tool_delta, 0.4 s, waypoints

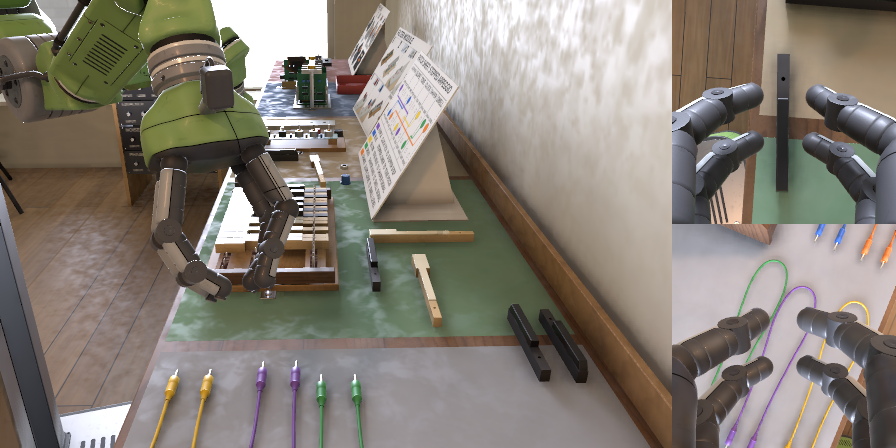R -77 226 394, 23 85 -47, -90 0 -44, 17, tips 19 -16 147, 18 16 146, -18 16 146, -18 -16 147. L -226 400 1309, -4 89 46, 100 0 7, 26, tips 18 21 147, 18 -21 147, -18 -22 147, -18 22 147. Base. Camera 486, 0 42 91, 100 0 0

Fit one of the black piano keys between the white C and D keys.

R500500500500500500501t500500500i500500500m500500500r500500500 L480500541501501499499t500500499i500500500m500500500r500500500 B500500500
